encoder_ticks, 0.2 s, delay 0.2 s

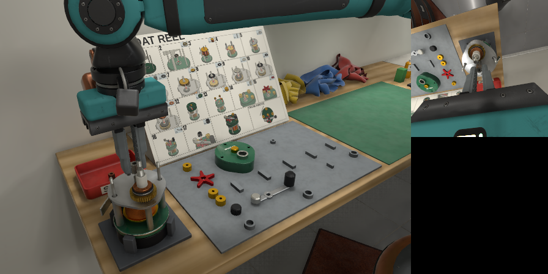R joints -23 21 73 0 86 64, 807 315 139, 0 0 -100, 65 76 0, 13. Camera 579 667 409, 26 -83 -49, -96 -29 -2
1788,2288,2874,2050,3027,2773,13

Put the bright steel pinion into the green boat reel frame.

1789,2288,2882,2050,3019,2772,9
